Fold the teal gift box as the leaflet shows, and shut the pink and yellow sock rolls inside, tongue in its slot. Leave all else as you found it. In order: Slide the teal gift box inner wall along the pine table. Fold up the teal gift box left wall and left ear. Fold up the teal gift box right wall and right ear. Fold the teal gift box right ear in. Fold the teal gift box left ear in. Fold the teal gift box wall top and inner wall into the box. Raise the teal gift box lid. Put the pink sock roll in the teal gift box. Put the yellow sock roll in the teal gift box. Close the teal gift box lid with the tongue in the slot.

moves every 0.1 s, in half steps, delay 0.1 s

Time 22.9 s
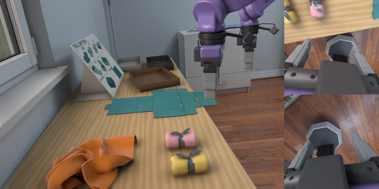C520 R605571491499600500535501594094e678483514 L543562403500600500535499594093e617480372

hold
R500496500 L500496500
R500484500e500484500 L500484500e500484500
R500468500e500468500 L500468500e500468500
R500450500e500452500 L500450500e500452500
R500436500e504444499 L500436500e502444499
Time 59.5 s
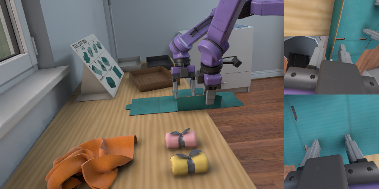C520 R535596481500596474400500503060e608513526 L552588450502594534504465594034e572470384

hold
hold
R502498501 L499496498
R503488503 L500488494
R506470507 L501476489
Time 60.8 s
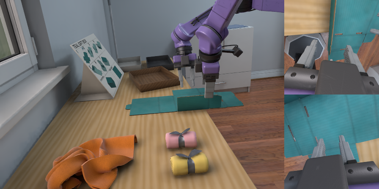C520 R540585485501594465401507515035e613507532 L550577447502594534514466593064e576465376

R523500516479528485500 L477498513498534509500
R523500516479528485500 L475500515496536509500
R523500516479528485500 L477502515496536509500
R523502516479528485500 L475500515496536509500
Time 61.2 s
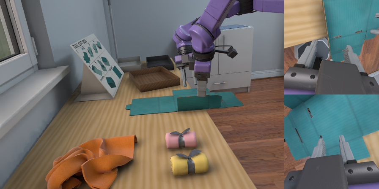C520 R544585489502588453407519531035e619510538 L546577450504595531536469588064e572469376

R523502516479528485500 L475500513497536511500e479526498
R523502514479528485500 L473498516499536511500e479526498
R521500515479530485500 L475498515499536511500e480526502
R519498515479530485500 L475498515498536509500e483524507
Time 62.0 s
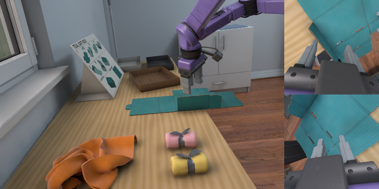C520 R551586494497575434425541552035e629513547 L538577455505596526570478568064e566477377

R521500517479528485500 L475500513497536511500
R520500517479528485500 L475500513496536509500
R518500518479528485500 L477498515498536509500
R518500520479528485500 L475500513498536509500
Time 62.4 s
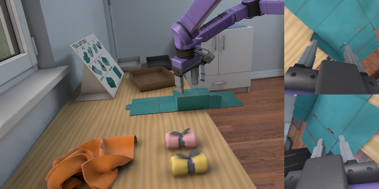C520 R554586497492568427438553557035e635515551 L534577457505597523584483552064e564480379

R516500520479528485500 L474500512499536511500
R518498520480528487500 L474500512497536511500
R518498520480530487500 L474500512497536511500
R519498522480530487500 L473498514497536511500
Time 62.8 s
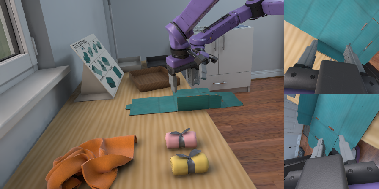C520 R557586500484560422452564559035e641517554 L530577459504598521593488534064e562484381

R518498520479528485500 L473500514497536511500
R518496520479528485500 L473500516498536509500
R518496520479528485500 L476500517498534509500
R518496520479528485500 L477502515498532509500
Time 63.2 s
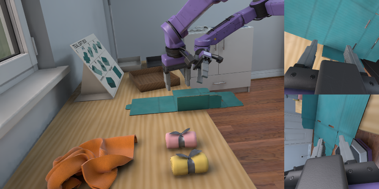C520 R560585503476553419467574558035e647519556 L526577461503598519599494515064e561487383

R518498520479528485500 L481508514498528509500e491526511
R518500520480528487500 L484518511498524507500
R516500520480528487500 L486530508498520507500
R517502522480530487500 L491542505
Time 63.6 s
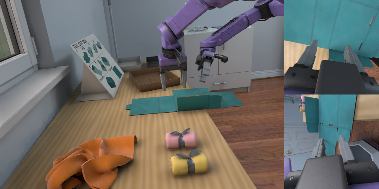C520 R563585506467546418482583553035e654520558 L523579463502598517600498500064e559492385

R514502521479528485500 L496552501
R514504521478526488500 L499560498501504502500
R512506519476522488500 L501564498
R509512518473518491500 L498560499
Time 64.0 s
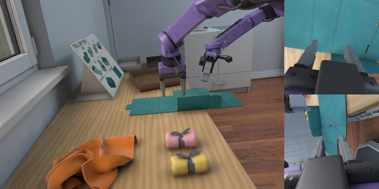C520 R566586510458539418496589545035e660522559 L522588463501599517600499497064e558496387

R508518514469512494500 L498554501
R504524513466508497500 L498542501
R502530514465504500500 L499532498
R498532513463502502500 L499518498
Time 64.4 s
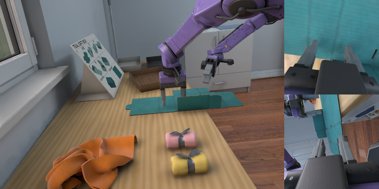C520 R567589512454527415501595530035e660525559 L522595464501599517600499496064e557500389

R498532513463500502500
R497530511465500502500
R496528509469500501500
R498522507475500501500
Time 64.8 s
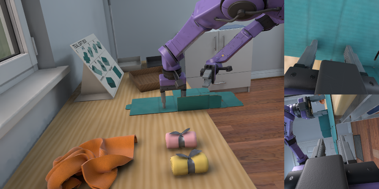C520 R566595514454508411500600509035e653534556 L522597463501598517600500497064e557501389

R499518504482502501500
R501510502488502501500
hold
hold
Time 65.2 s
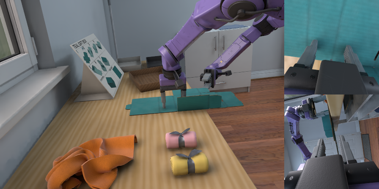C520 R566597514454500411499600500035e651538554 L522597463501598517600500497064e557501389

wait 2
L500504500
L500506500
L500510500
L498508501
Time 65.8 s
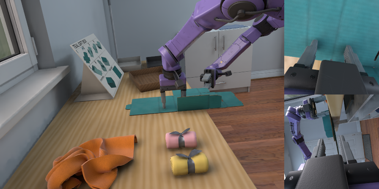C520 R566597514453500412499600500035e651538554 L522597463501598517600500497065e557501389

L500510500
L501512502
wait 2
R494502495
R491504490 L501514502
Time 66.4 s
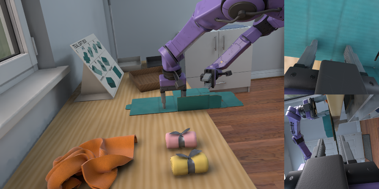C520 R566597514453500412499600500035e651538554 L522597463501599517600500497065e557501390

R485504484
R479502477
R475502472e486510494
R475502470e488510493
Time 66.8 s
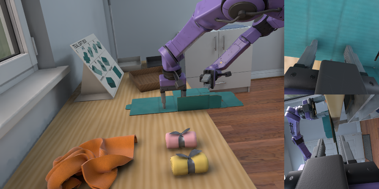C520 R565597512453500412499600500035e649539553 L522597463501599517600500497065e557502390

R474502466
R473500464
R472502467
R475504470
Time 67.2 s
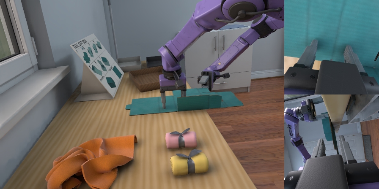C520 R560597506454500411499600500035e646540552 L522597463501599517600500497065e557502390

R479504477
R482504482
R489500491
R493494496
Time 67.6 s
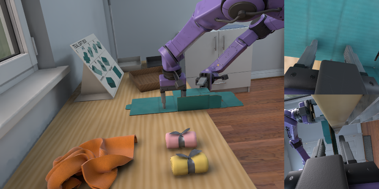C520 R557597502453500411499600500035e644541551 L522597463501599517600500497065e557502390

R498488499
R498484501502500499500
R498484499510500499500
R496484495518500499500
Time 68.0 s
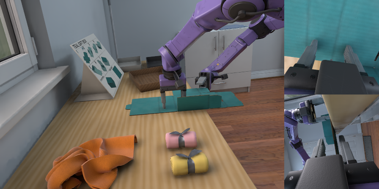C520 R557595501453500412499600501035e645539552 L522597463501599517600500497065e557502390

R496486495527498499500
R494486493530496497500
R493488496532490497500
R490488495530486496500
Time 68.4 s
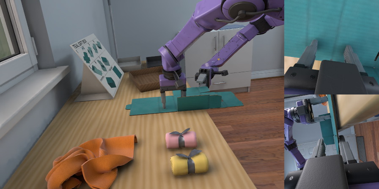C520 R557593500454513412500599515035e646533554 L522597463501599517600500497065e557502390

R490486495527482494500
R490486495525478493500
R490486495523476491500
R488490495522476490500
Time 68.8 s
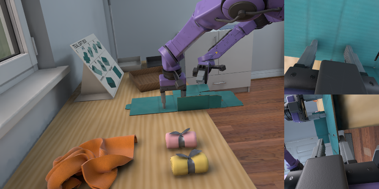C520 R556591500462526411501596528036e644528554 L522597463501599517600500497065e557501390

R487492491522476490500
R488492489522476490500
R490494486521476488500 L504516499
R491494490521476488500
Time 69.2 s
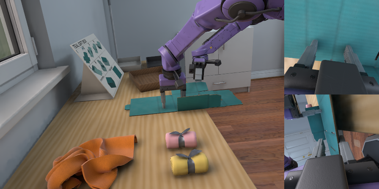C520 R554589499477541412501591542036e636521551 L522597464501599517600500497064e557501390

R493494490523478487500
R495492489524480489500
R498492486526484488500
R498492484528488490500
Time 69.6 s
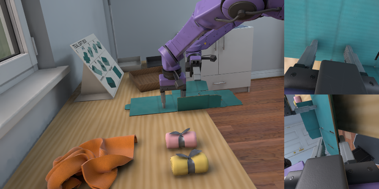C520 R553588498489552415501585552036e630517548 L522597464501599517600500497064e557501390

R497492482531492493500
R496494480532496495500
R496496480532498497500e489452484
R496496478533500499500e489452482
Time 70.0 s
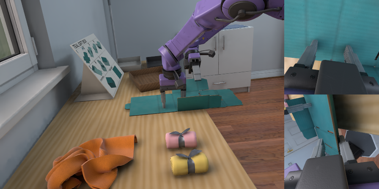C520 R553587496496566425502575566036e627510545 L522597464501599517600500496064e557501390

R496496478533500499500 L502518499
R496496478533500499500
R497498476532500497500
R500500477532500497500
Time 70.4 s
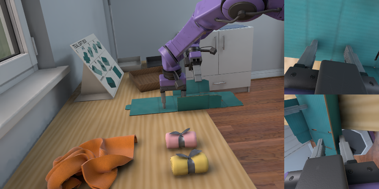C520 R553586493496579438502562579036e625502542 L522597464501599517600500496064e557502390

R498502478532500497500
R498504480533500499500
R496506480535500498500
R498508478533500499500
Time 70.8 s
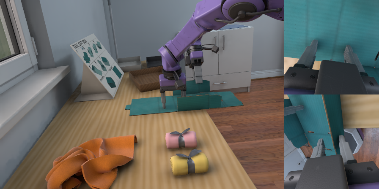C520 R553586490497589454503546589035e621493535 L522597464501599517600500496064e557502390

R497510476525500499500
R499512473514500498500
R499514473
R499516473
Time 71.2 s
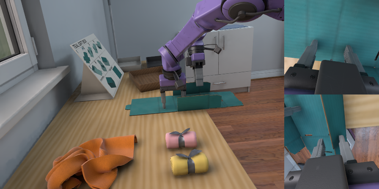C520 R553587486497595468503532595035e616487526 L522597464501598517600500496064e557502390

R497518476
R498518478
R498516484
R499514488500500500500
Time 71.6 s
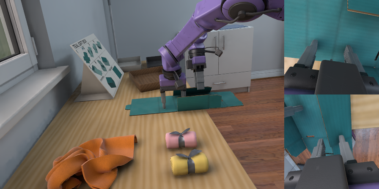C520 R553589482498595469503531595036e615487524 L522597464501599517600500496064e557502390

hold
R499512490
hold
hold
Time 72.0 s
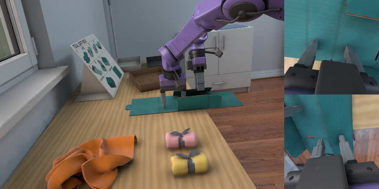C520 R553589482498595470503530595036e614487523 L522597463501599517600500496064e557502390

hold
hold
hold
hold
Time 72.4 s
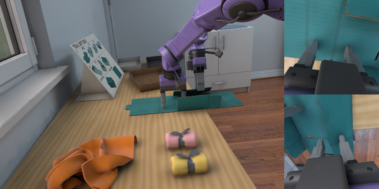C520 R553590482498595470503530595036e614487523 L522597463501599517600500496064e557502390

hold
hold
hold
hold
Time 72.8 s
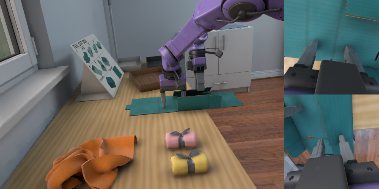C520 R553590482498595470503530595036e614487523 L522597463501599517600500496064e557502390

hold
hold
hold
hold
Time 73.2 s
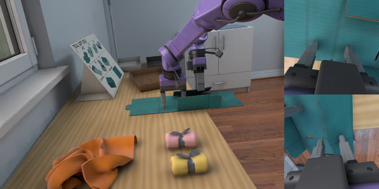C520 R553590482498595470503530595036e614487523 L522597463501599517600500496064e557502390

hold
hold
hold
hold
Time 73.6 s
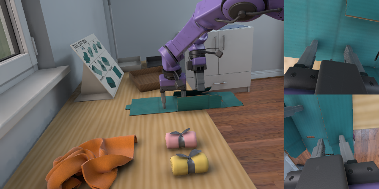C520 R553590482498595470503530595036e614487523 L522597463501599517600500496064e557502390

hold
hold
hold
hold
